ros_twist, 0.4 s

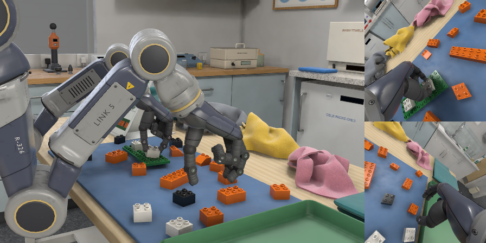R 431 -279 98, 0 0 -100, 99 -14 0, 52, tips 15 13 124, 24 80 125, 6 80 125, -10 40 66, -21 39 60. L 492 67 50, -15 3 -99, -97 21 15, 11, tips 14 -29 125, 15 -64 125, 7 -45 63, -10 -42 56, -23 -42 51. Base. Camera 44 -829 338, 50 84 -22, 86 -51 2

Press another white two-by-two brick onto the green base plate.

right_twist: {linear: {x: 0.000, y: 0.000, z: 0.000}, angular: {x: 0.00, y: 0.00, z: 0.00}}
right_gripper: {position: 0.052}
right_thumb: {thumb_x: 0.000, thumb_y: 0.000, thumb_z: 0.000}
right_index: {index_x: 0.000, index_y: 0.000, index_z: 0.000}
right_middle: {middle_x: 0.000, middle_y: 0.000, middle_z: 0.000}
right_ring: {ring_x: 0.000, ring_y: 0.000, ring_z: 0.000}
right_little: {little_x: 0.000, little_y: 0.000, little_z: 0.000}
left_twist: {linear: {x: -0.010, y: 0.004, z: -0.004}, angular: {x: -0.21, y: -0.27, z: 0.28}}
left_gripper: {position: 0.000}
left_thumb: {thumb_x: 0.000, thumb_y: 0.000, thumb_z: 0.000}
left_index: {index_x: 0.000, index_y: 0.000, index_z: 0.000}
left_middle: {middle_x: 0.000, middle_y: 0.000, middle_z: 0.000}
left_ring: {ring_x: 0.000, ring_y: -0.004, ring_z: -0.001}
left_little: {little_x: 0.000, little_y: 0.000, little_z: 0.000}
cmd_vel: {linear: {x: 0.000, y: 0.000}, angular: {z: 0.000}}
